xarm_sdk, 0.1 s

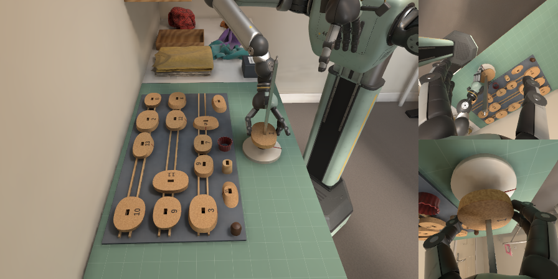R 458 -17 888, 34 43 -84, -73 68 6, 87, tips 0 -55 145, 23 47 146, 0 50 146, -23 83 143. L 433 147 1245, -2 12 -99, 98 19 0, 126, tips 0 76 145, 23 -74 147, 0 -74 147, -23 -74 147. Base. Camera 1121 489 1575, -46 -58 -67, -78 62 0
right.set_servo_cartesian([458.4, -17.0, 887.6, 176.0, 33.1, -135.0])
right.set_gripper_position(589)
right.move_thumb(0.0, -55.5, 144.9)
right.move_index(23.0, 47.2, 146.5)
right.move_middle(0.0, 49.6, 146.3)
right.move_ring(-23.0, 82.8, 143.3)
left.set_servo_cartesian([432.8, 147.2, 1244.6, -179.9, -7.1, 101.0])
left.set_gripper_position(850)
left.move_thumb(0.0, 75.7, 144.9)
left.move_index(23.0, -74.1, 146.5)
left.move_middle(0.0, -74.1, 146.5)
left.move_ring(-23.0, -74.1, 146.5)
base.move(0.0, 0.0, 0.0)

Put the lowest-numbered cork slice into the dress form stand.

right.set_servo_cartesian([457.8, -16.2, 886.8, 175.9, 32.8, -134.9])
right.set_gripper_position(582)
right.move_thumb(0.0, -56.5, 144.9)
right.move_middle(0.0, 49.7, 146.3)
right.move_ring(-23.0, 83.0, 143.2)
left.set_servo_cartesian([433.0, 147.4, 1244.5, -179.9, -7.1, 101.0])
